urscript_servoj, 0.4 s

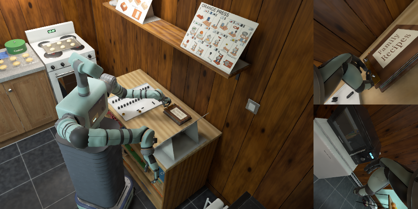R joints 123 61 -117 95 113 -98 111, 533 -297 398, -16 -25 -95, 82 -57 1, 55, tips 13 6 105, 18 73 105, 4 74 106. L joints -4 38 16 96 33 -86 77, 365 584 72, 3 5 -100, -51 -86 -6, 6, tips 15 -25 91, 16 -49 92, 5 -36 59. Torso joints 339. Base. Camera 742 -889 1391, -23 72 -65, 94 33 3
servoj([2.1409, 1.0620, -2.0459, 1.6518, 1.9685, -1.7053, 1.9403]) # right
rq_move(82) # right
set_thumb([0.013, 0.006, 0.105]) # right
set_index([0.018, 0.073, 0.105]) # right
set_middle([0.004, 0.074, 0.106]) # right
servoj([-0.0737, 0.6629, 0.2757, 1.6797, 0.5715, -1.4957, 1.3431]) # left
rq_move(237) # left
set_thumb([0.015, -0.025, 0.091]) # left
set_index([0.016, -0.049, 0.092]) # left
set_middle([0.005, -0.036, 0.059]) # left
set_torso([0.339])
set_base([0.000, 0.000, 0.0000])

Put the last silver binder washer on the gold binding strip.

rq_move(81) # right
servoj([-0.0752, 0.6560, 0.2609, 1.6488, 0.5435, -1.4506, 1.3365]) # left
rq_move(244) # left
set_thumb([0.014, -0.026, 0.091]) # left
set_index([0.016, -0.047, 0.091]) # left
set_base([0.000, 0.000, -0.0002])
